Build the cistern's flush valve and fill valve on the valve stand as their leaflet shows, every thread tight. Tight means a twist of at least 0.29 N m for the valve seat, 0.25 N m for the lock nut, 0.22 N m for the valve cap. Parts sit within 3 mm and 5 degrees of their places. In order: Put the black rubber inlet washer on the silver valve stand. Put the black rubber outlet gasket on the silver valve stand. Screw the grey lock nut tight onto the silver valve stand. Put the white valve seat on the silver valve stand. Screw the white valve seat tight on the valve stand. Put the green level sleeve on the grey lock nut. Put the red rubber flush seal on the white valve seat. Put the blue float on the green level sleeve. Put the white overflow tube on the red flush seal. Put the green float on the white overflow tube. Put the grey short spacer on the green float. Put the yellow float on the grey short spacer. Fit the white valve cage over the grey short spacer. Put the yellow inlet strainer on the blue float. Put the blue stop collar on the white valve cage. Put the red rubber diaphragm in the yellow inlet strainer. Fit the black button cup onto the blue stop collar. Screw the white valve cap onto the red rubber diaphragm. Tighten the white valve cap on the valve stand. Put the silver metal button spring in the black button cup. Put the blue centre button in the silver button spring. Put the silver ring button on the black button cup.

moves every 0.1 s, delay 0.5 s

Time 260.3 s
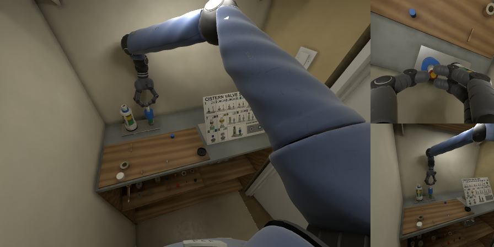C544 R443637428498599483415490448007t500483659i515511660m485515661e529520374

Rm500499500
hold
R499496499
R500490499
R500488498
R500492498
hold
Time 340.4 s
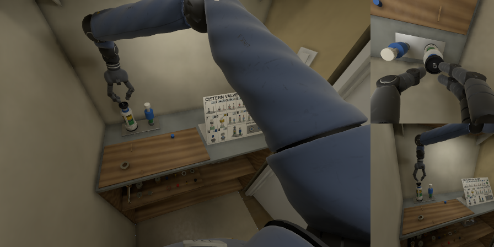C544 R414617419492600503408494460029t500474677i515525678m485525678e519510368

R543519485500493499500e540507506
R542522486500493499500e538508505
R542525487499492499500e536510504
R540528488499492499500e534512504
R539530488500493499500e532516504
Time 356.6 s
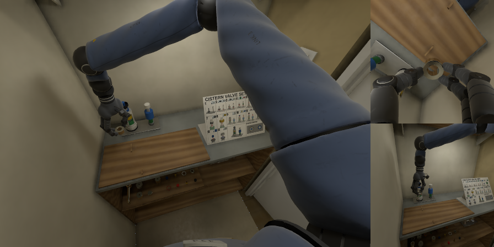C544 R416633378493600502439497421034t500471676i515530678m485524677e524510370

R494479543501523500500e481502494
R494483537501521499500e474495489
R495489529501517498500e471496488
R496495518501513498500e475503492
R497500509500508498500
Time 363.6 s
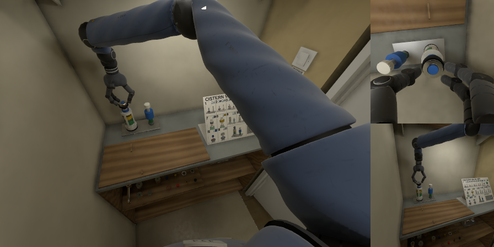C544 R411623420496600504401497489048t500464676i515536678m485532677e510514367

R500493498
R499489499
R499491499
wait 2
R500498498500500501500t500499500m500501500
R502493494501498502500t500495500i500505500m500506500
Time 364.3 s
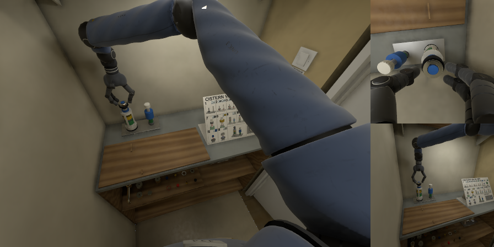C544 R411622420496600504401497489053t500462677i515537678m485536678e510514366

R506489489501497503500
R512489480501495506500
R516492471500494509500
R520493463501493509500e558496513
R520493458503492507500
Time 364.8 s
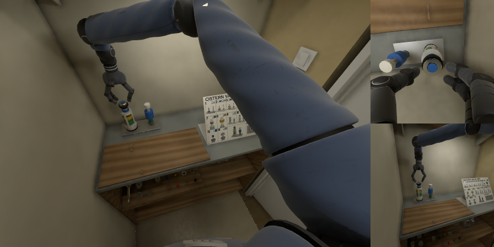C544 R411620420495600504401496488053t500461677i515537678m485537678e510513366

R520491455506492502500
R520490455508492497500
R517489459509493494500e503476491
R516491465509495492500e493474488
R511493475507497493500
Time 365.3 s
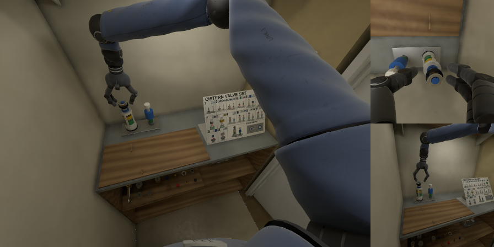C544 R418615406483598506404485478062t500457677i515542678m485542678e532508371

R506496484504498495500
R503497493502499497500
hold
hold
hold
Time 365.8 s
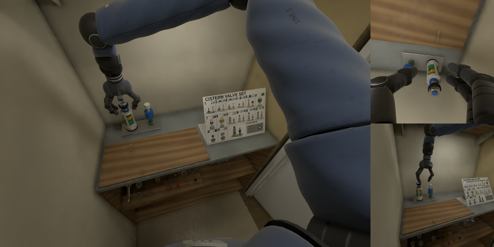C544 R428611387488597520407496465062t500457677i515542678m485542678e542497369

R499499498
hold
R499499498
R498499498
hold
hold
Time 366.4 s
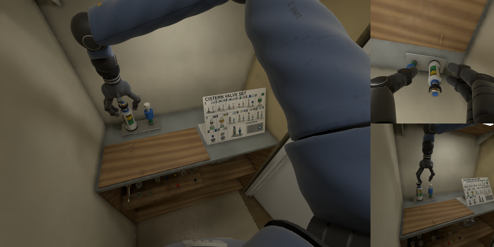C544 R429610384491597522407500463062t500457677i515542678m485542678e540494367

hold
hold
hold
hold
hold
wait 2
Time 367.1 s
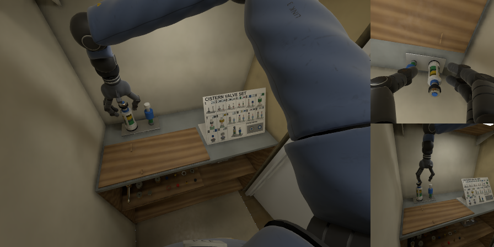C544 R429610384491597522407500463062t500457677i515542678m485542678e540494367

hold
hold
hold
hold
hold
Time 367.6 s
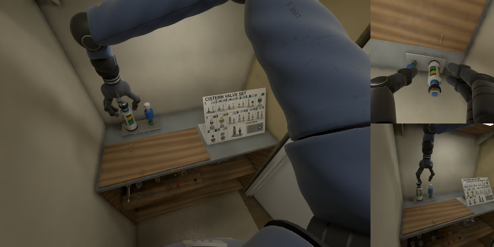C544 R429610384491597522407500463062t500457677i515542678m485542678e540494367

done
